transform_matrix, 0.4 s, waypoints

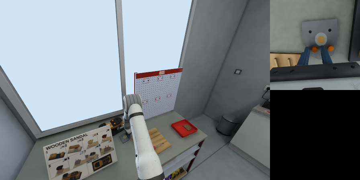R 609 -86 30, 0 0 -100, 98 17 0, 30. Base. Camera 8 112 843, 82 -38 -43, -42 -91 0
matrix: -0.174 0.985 0.003 0.609 0.985 0.174 -0.003 -0.086 -0.003 0.002 -1.000 0.030; gripper: 0.030
base: 0.000 0.000 0.000

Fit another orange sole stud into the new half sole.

matrix: -0.174 0.985 0.003 0.608 0.985 0.174 -0.003 -0.087 -0.003 0.003 -1.000 0.029; gripper: 0.000
